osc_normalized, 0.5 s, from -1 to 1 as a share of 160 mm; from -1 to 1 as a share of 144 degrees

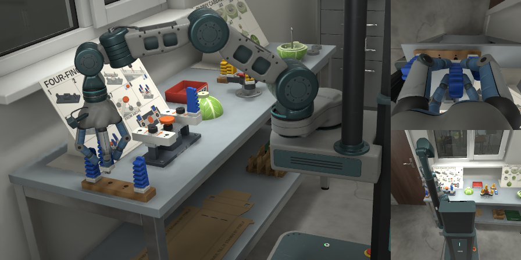R 508 438 96, 0 0 -100, 67 -74 0, 33, tips 0 -26 156, 26 0 157, 0 26 156, -26 0 156. Base. Camera -302 1475 706, 43 -81 -40, -90 -43 -9

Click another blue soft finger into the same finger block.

[-0.006, -0.416, 0.379, 0.000, 0.001, 0.246, 0.78, 0.000, 0.047, -0.033, -0.066, 0.000, -0.068, 0.000, -0.059, -0.063, 0.064, 0.000, -0.063, 0.000, 0.000, 0.000]
